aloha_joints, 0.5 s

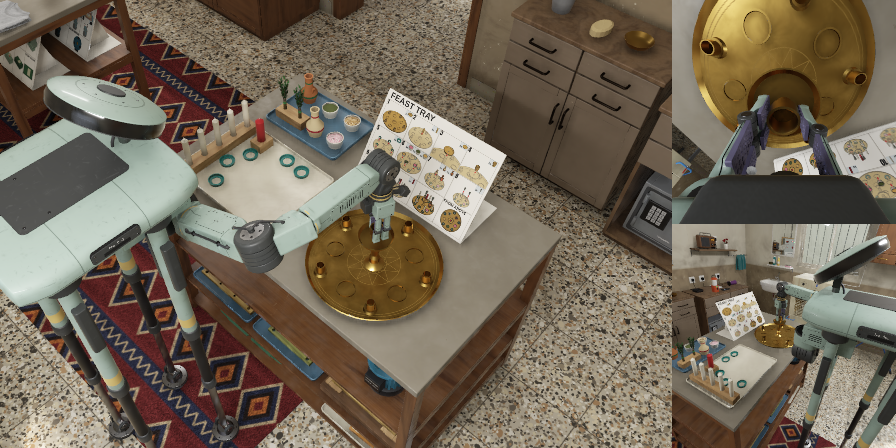R joints 95 111 -86 89 -69 94 20, 591 -394 960, 0 0 -100, 41 91 0, 36. Torso joints 617. Base. Camera -315 -1086 2377, 46 43 -78, 69 -73 1
[1.650, 1.944, -1.507, 1.553, -1.197, 1.633, 0.346, 0.30, 0.617, 0.000, 0.000, 0.000]

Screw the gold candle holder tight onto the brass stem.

[1.652, 1.943, -1.505, 1.556, -1.199, 1.635, 1.094, 0.22, 0.617, 0.000, 0.000, 0.000]
